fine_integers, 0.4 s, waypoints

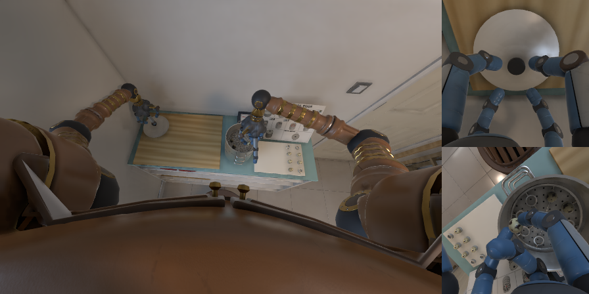R 473 -120 280, -25 0 -97, 95 16 -25, 96, tips 0 -141 158, 19 0 179, 0 -26 113, -18 -1 179. L 668 586 123, 0 0 -100, -70 -71 0, 64, tips 0 42 179, 41 0 179, 0 -41 179, -41 0 179. Base. Camera 97 8 1050, 39 4 -92, 10 -100 0
47284,-12038,28007,-18992,-22403,2404,9581,0,-14128,15816,1909,-14,17940,2,-2587,11311,-1783,-114,17897,66807,58650,12287,29013,-11959,-5,6371,0,4192,17910,4123,7,17901,-23,-4139,17923,-4146,-1,17882,0,0,0

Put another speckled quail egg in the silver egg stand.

46230,-8303,27146,-19098,-22244,2317,9528,0,-14148,15794,691,-9,17288,2,-2582,11303,-477,-118,17176,66796,58625,12285,28947,-12057,-39,6378,0,4201,17910,4189,7,17942,-23,-4147,17918,-4084,-1,17908,3,40,5
